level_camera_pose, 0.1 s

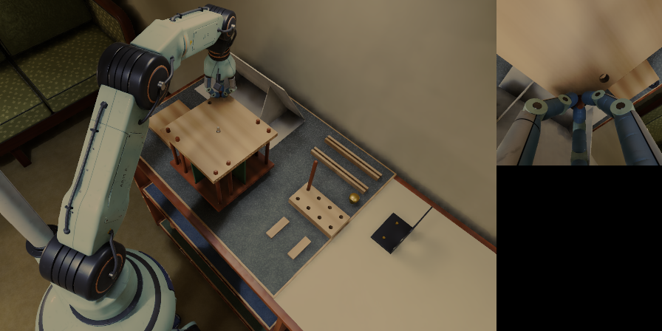R -83 813 817, -3 100 3, -85 -4 52, 8, tips 0 -11 147, 11 6 147, -11 7 148. Base. Camera 1876, 0 83 56, 100 0 0
R479703454497600503415496552008t500500500i500500500m500500500 B500500500

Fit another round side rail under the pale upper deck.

R479703454497600503415496552010t500498500i501500500m499500500
